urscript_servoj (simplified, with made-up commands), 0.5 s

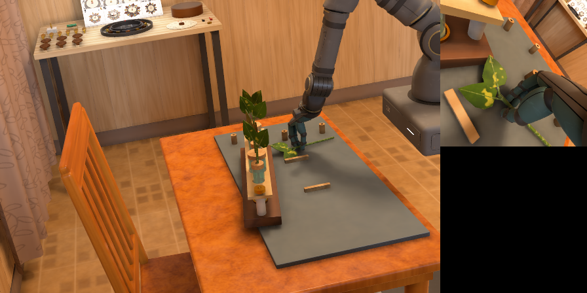R joints 18 40 2 125 74 -20 -24, 409 -138 28, 0 19 -98, 38 -91 -17, 13, tips 13 27 104, 18 52 106, 4 52 106. Torso joints 573. Base. Camera 752 1483 845, -6 -90 -43, -99 12 -11
servoj([0.3060, 0.7061, 0.0345, 2.1766, 1.2971, -0.3562, -0.4254])
rq_move(215)
set_thumb([0.013, 0.027, 0.104])
set_index([0.018, 0.052, 0.106])
set_middle([0.004, 0.052, 0.106])
set_torso([0.573])
set_base([0.000, 0.000, 0.0000])

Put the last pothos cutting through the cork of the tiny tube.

servoj([0.3141, 0.7051, 0.0396, 2.1827, 1.2766, -0.3597, -0.3902])
rq_move(244)
set_thumb([0.013, 0.032, 0.104])
set_index([0.018, 0.047, 0.106])
set_middle([0.004, 0.047, 0.106])
set_base([0.000, 0.000, -0.0001])
